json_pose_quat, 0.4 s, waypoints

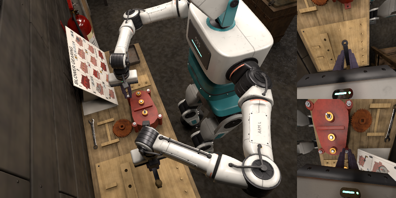R 463 -58 915, 0 0 -100, 99 -14 0, 12. L 440 337 968, 0 5 -100, -100 -1 0, 17. Base. Camera 459 559 1824, -8 -52 -85, -96 27 -7
{"right": {"position": [0.463, -0.058, 0.915], "rotation": [0.001, -0.755, -0.656, -0.002], "gripper": 0.012}, "left": {"position": [0.440, 0.337, 0.968], "rotation": [0.018, -0.710, 0.703, 0.020], "gripper": 0.017}, "base": [0.000, 0.000, 0.000]}

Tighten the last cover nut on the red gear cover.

{"right": {"rotation": [0.001, -0.753, -0.658, -0.002], "gripper": 0.027}, "left": {"gripper": 0.000}}
